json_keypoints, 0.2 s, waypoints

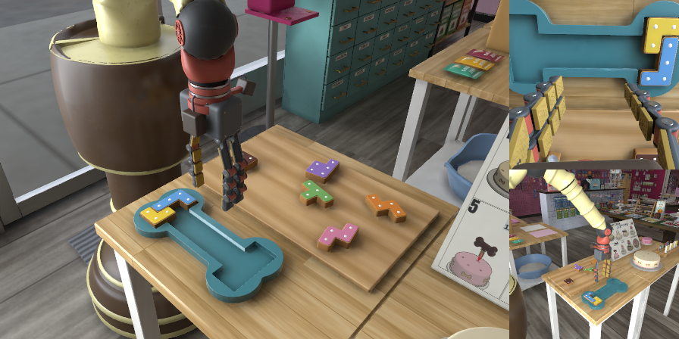R 456 -425 105, 0 0 -100, -94 35 0, 72. Camera 713 -966 569, -26 77 -58, 94 33 1
{"arm": {"points": [456.8, -424.6, 224.9, 499.3, -440.8, 104.8, 413.3, -408.3, 105.1]}}

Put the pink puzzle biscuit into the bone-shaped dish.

{"arm": {"points": [492.4, -417.7, 225.9, 535.2, -433.3, 105.7, 448.5, -402.4, 106.1]}}
